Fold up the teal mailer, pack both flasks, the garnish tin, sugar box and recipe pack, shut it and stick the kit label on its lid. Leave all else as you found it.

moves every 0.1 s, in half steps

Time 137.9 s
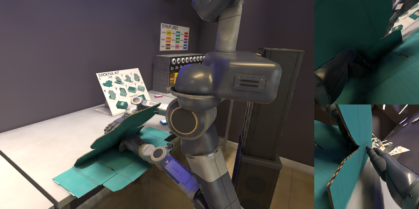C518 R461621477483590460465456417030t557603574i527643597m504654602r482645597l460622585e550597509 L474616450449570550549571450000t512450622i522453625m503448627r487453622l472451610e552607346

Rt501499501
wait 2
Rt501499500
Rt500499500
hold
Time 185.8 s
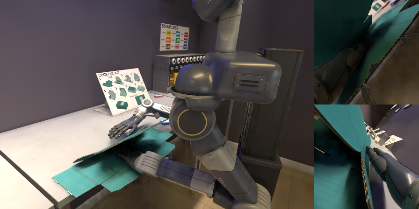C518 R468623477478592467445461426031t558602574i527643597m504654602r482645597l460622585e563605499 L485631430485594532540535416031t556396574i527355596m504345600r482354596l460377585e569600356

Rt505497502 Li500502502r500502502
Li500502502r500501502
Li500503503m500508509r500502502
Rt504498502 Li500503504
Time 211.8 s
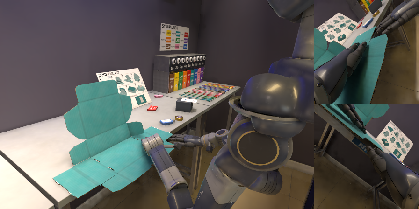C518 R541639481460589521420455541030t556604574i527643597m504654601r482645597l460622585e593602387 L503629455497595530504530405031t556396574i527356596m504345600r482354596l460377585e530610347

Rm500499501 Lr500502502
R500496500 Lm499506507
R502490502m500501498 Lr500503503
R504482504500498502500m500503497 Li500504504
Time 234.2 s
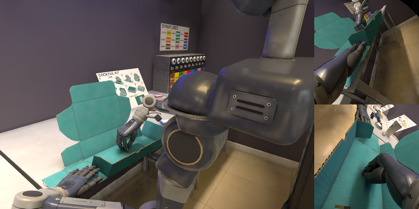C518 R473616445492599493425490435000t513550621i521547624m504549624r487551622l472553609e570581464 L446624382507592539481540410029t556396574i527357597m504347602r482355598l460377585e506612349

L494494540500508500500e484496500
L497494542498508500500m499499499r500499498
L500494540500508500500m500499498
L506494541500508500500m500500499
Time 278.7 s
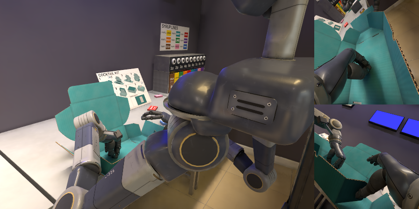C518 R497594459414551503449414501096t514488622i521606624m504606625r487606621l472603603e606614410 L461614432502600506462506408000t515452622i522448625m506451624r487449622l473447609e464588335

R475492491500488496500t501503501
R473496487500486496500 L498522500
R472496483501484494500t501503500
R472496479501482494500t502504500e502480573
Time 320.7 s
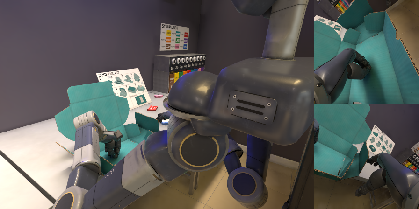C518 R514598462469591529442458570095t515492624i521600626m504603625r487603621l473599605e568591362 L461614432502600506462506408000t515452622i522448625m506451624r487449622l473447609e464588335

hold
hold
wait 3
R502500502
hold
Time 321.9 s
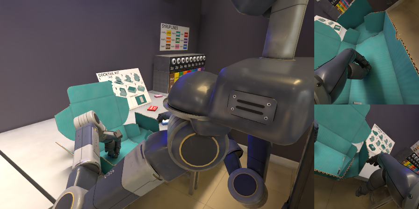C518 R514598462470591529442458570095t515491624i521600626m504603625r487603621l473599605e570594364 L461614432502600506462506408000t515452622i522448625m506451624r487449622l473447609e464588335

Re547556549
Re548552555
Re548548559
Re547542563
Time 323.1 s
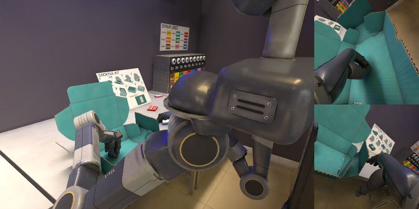C518 R514598462470591529442459570095t515491624i521600626m504603625r487603621l473599605e593614396 L461614432502600506462506408000t515452622i522448625m506451624r487449622l473447609e464588335

R500502500
R500504500
R502508498498498498500
R505512494
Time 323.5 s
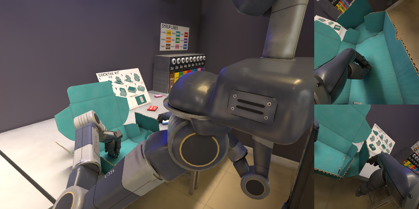C518 R514599461471591529441459570095t515491624i521600626m504603625r487603621l473599605e594614397 L461614432502600506462506408000t515452622i522448625m506451624r487449622l473447609e464588335

R507516493496498498500
R507520493496498498500
R509522493496498498500
R511522495496498496500
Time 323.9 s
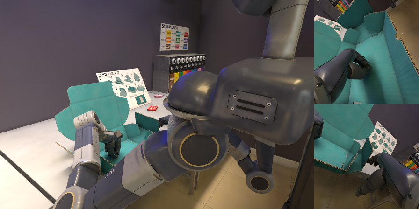C518 R516603460472592526440462570095t515491624i521600626m504603625r487603621l473599605e604614408 L461614432502600506462506408000t515452622i522448625m506451624r487449622l473447609e464588335

R512520497494498495500e545490567
R512516499e548484582
R512510503498500498500e543478589
R509506507e533470590
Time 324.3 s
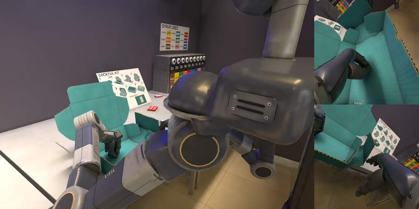C518 R519606459474594524438465570095t515491624i521600626m504603625r487603621l473599605e614611424 L461614432502600506462506408000t515452622i522448625m506451624r487449622l473447609e464588335

R505498509500500498500e524462593
R503492512502502500500e516456592
R499486512e509454587
R495480512504500502500e501452581
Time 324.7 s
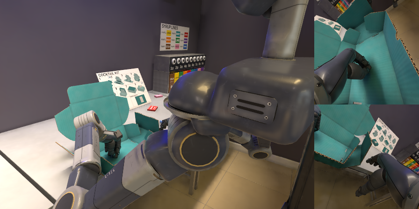C518 R519604462474593525439464571095t515491624i521600626m504603625r487603621l473599605e618602444 L461614432502600506462506408000t515452622i522448625m506451624r487449622l473447609e464588335

R493478511504502502500e496450572
R491478509504502504500e491454563
R491478507504502504500e490458551
R491480505504500504500e490466541
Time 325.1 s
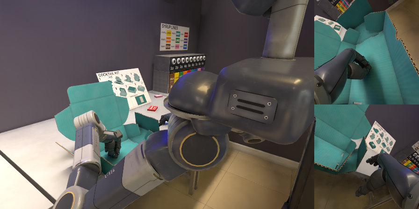C518 R517599464472592528441460570095t515491624i521600626m504603625r487603621l473599605e616592458 L461614432502600506462506408000t515452622i522448625m506451624r487449622l473447609e464588335

R494484503e493474529
R496490502502500502500
Re497492508
R498500500
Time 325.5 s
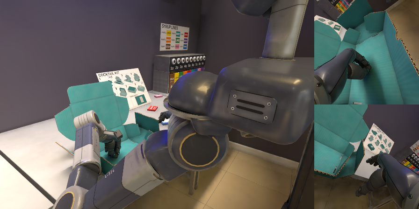C518 R516597464470591529442458570095t515491624i521600626m504603625r487603621l473599605e615588462 L461614432502600506462506408000t515452622i522448625m506451624r487449622l473447609e464588335

hold
hold
L498520498
L498508498
L498492498t504476486i498516492
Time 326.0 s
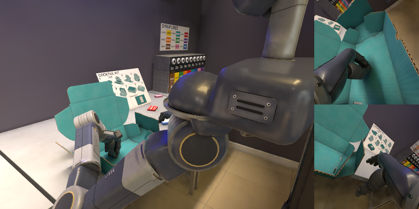C518 R516597465470591529442458570095t515491624i521600626m504603625r487603621l473599605e615588463 L461614432502600505462506408000t515452622i522448625m506451624r487449622l473447609e464588335

L498464500498502502500t504476487i498516492m499507496
L496438498498504502500t504475486i498518492m499508496
L488432495498510502500t503483491i498513494m499505497r500499500l500498500
L477438493496518502500t502499499i499504498m500498500r500496500l500496500
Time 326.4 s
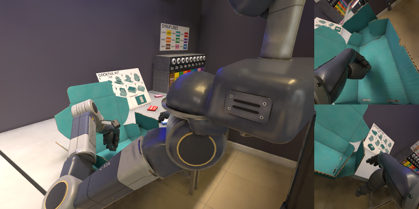C518 R516597465470591529442458570095t515491624i521600626m504603625r487603621l473599605e615588463 L459604432501600503458504409000t514451621i521447625m504451624r487449622l473447609e459582337

L463450492494522501500t501516503i500493500m500492501r501492499l498490500
L452458493496524502500t501512503i499497500m500493501r500495500l500495500
L447464492496526502500t500518502i499490500m500486501r500489500l500493500
L445466490496528502500t500506501i500497500m500495500r500497500l501497500
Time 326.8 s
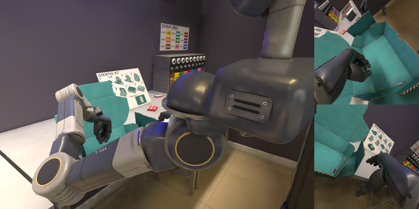C518 R516597465470591529442458570095t515491624i521600626m504603625r487603621l473599605e615588463 L448594430500600499443500418008t515464624i521441625m504442625r488440622l472439609e453571343

L445472486494528501500t500511500i500490500m500489500r500491500l500490500
L448482482492526501500t500504500i500497500m500497500r500497500l500495500
L450494479488524499500t500508500i500492500m500492500r500492500l500492500
L454502477484524498500t500503500i500497500m500497500r500497500l500497500
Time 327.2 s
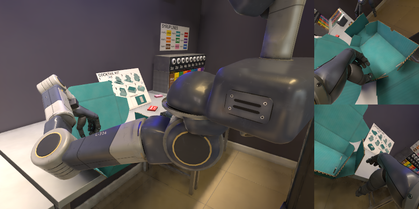C518 R516597465470591529442458570095t515491624i521600626m504603625r487603621l473599605e615588463 L436590427500600493427495431025t515473624i521433625m504433625r488433622l472430610e450560350

L464506480486520499500t500505500i500495500m500496500r500495500l500496500
L476504483490514499500m500498500
L489500489494508501500r500498500
L498498496
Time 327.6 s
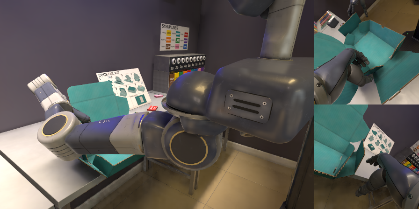C518 R516597465470591529442458570095t515491624i521600626m504603625r487603621l473599605e615588463 L430591424500599486420491441034t515477624i521429625m504429625r488428622l472427610e451553357

hold
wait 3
L502500498
L502500496
hold
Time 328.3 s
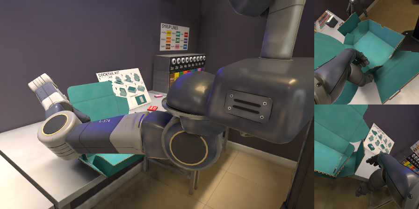C518 R516597465470591529442458570095t515491624i521600626m504603625r487603621l473599605e615588463 L430591424499599485420491441034t515478624i521428625m504429625r488428622l472427610e451553357

hold
L502500498
hold
L502504496
L507510495500500498500
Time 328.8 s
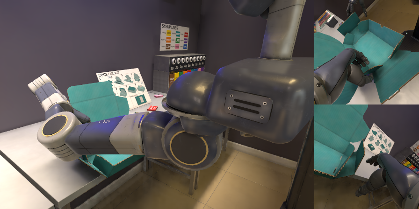C518 R516597465470591529442458570095t515491624i521600626m504603625r487603621l473599605e615588463 L430592423499599485420491441034t515478624i521428625m504429625r488428622l472427610e451554356

L511520491502500498500
L515530490502500498500
L515530488502500498500
L513524491
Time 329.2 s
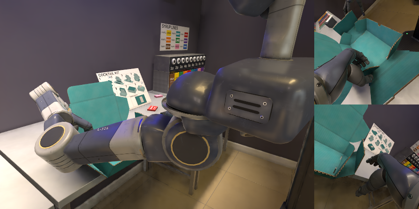C518 R516597465470591529442458570095t515491624i521600626m504603625r487603621l473599605e615588463 L433598421501599487420493441034t515478624i521428625m504429625r488428622l472427610e451559353

L509514495
L504504496
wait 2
Lt500495500i500505500m500505500r500505500l500505500
hold
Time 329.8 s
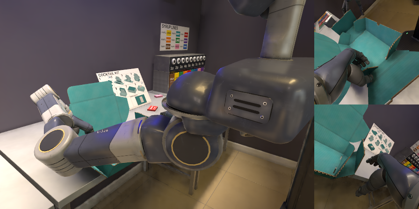C518 R516597465470591529442458570095t515491624i521600626m504603625r487603621l473599605e615588463 L434599421501599487420493441032t515477624i521430625m504430625r488429622l472428610e451560352

Li500505500m500505500r500505500l500505500
Lt500496500i500505500m500505500r500505500l500505500
Li500505500m500505500r500505500l500506500
Lt500497500i500505500m500505500r500505500l501506500
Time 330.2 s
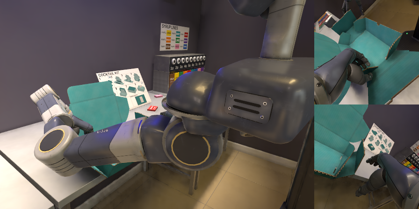C518 R516597465470591529442458570095t515491624i521600626m504603625r487603621l473599605e615588463 L434599421501599487420493441019t515471624i521437625m504437625r488436622l472435610e451560352

Lt500496500i500505500m500505500r500505500l501506500
Lt500496500i500505500m500505500r500505500l500506500
Lt500496500i500505500m500505500r500505500l500506500
Lt500496500i500506500m500505500r500505500l500506500
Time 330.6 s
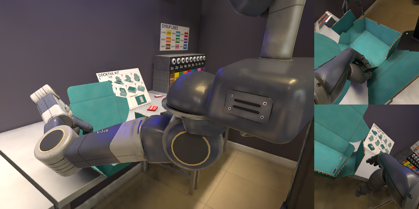C518 R516597465470591529442458570095t515491624i521600626m504603625r487603621l473599605e615588463 L434599421501599487420493441009t515467624i521443626m504443625r488443622l472443610e451560352

Lt500496500i500506500m500505500r500505500
Lt500496500i500505500m500505500r500505500
Lt500496500
Lt500493498i499504498m500502499r500506500l500504500
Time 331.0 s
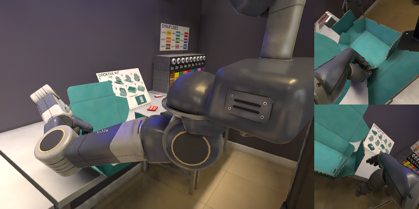C518 R516597465470591529442458570095t515491624i521600626m504603625r487603621l473599605e615588463 L434599421501599487420493441001t515464625i521448626m504448626r487448622l472447610e451560352

L502500498t502479492i499511495m500505497r501503498
Lt504468484i498516492m501508495r501506497
Lt504466482i498519491m501509495r501505497
Lt504466482i496520491m501510495r501504498
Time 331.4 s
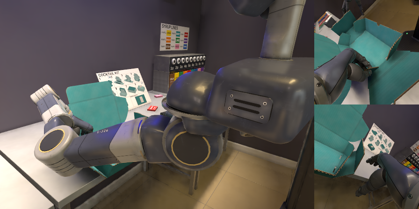C518 R516597465470591529442458570095t515491624i521600626m504603625r487603621l473599605e615588463 L434600421501599487420493441000t516461624i523449625m505449625r488450621l472451610e451561352

hold
L502498498502500500500i497521490
Lr500503499
hold
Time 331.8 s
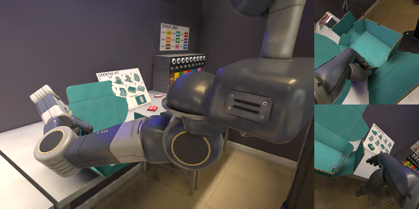C518 R516597465470591529442458570095t515491624i521600626m504603625r487603621l473599605e615588463 L434600421501599488420494441000t516461624i521449626m505449625r488451621l472451610e451561351

hold
L504500498500498504500
L506500497501496508500
L513500495505494513500
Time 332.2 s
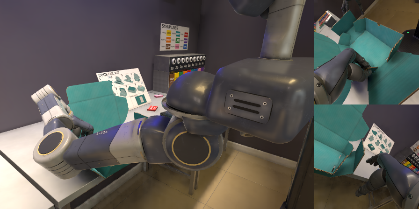C518 R516597465470591529442458570095t515491624i521600626m504603625r487603621l473599605e615588463 L434600421499599488421492440000t516461624i521449626m505450625r488451621l472451610e451562350

L515500496506490515500
L517502496506488515500
L516504498506488515500
L516504498506488515500
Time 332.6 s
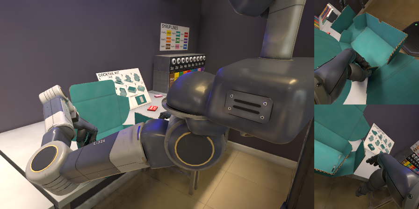C518 R516597465470591529442458570095t515491624i521600626m504603625r487603621l473599605e615588463 L437600420489599492427486433000t516461624i521449626m505450625r488451621l472451610e451566342

L514504498506488515500
L514506498509488513500e511526477
L516506498509488513500
L516506498508488515500
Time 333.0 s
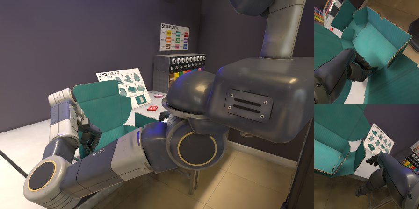C518 R516597465470591529442458570095t515491624i521600626m504603625r487603621l473599605e615588463 L440602420479598496435483426000t516461624i521449626m505450625r488451621l472451610e453571336

L514506498508490515500
L512508497509490513500
L512508497509488513500
L512508497508490515500
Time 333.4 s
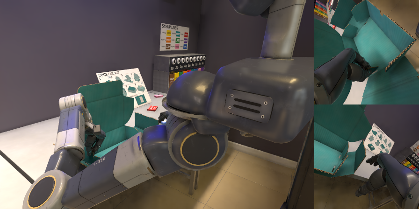C518 R516597465470591529442458570095t515491624i521600626m504603625r487603621l473599605e615588463 L442603420470595500444482419000t516461624i521449626m505450625r488451621l472451610e456576330

L513508495510492515500
L511508495509494511500
L508504497507496509500
L506502499
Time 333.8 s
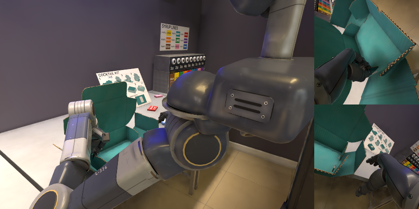C518 R516597465470591529442458570095t515491624i521600626m504603625r487603621l473599605e615588463 L444605419461592505449483415000t516461624i521449626m505450625r488451621l472451610e459580326

hold
hold
L500498500498500498500
L498496500496500496500t502467482i498521489m500508495
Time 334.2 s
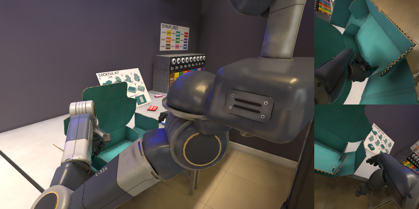C518 R516597465470591529442458570095t515491624i521600626m504603625r487603621l473599605e615588463 L444605420462592505450483415000t516461624i521449626m505450625r488451621l472451610e459580326

L498496502494500495500
L498494502494500495500
L498494504495500493500
L498494502495500493500
